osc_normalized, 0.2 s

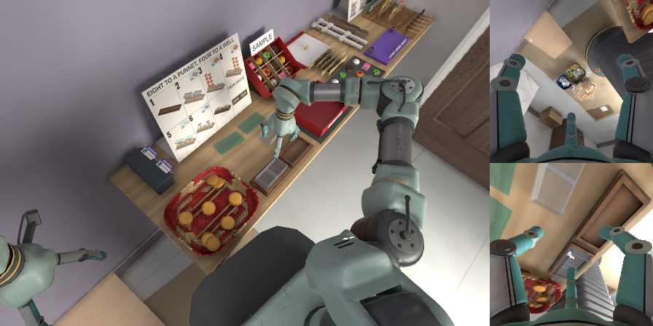R 466 -390 81, 0 0 -100, -98 -21 0, 96, tips 0 -56 147, 48 28 147, -48 28 147. L 378 303 294, 0 0 -100, 0 -100 0, 142, tips 0 82 147, 71 -41 147, -71 -41 147. Base. Camera 109 100 873, 38 -37 -85, -63 -77 5

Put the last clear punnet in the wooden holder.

[0.140, -0.134, 0.007, 0.001, -0.002, 0.007, -0.36, 0.000, 0.000, 0.000, 0.000, 0.000, 0.000, 0.000, 0.000, 0.000, 0.000, 0.000, 0.000, 0.000, 0.000, 0.000, -1.00, 0.000, 0.000, 0.000, 0.000, 0.000, 0.000, 0.000, 0.000, 0.000, 0.000, 0.000, 0.000]
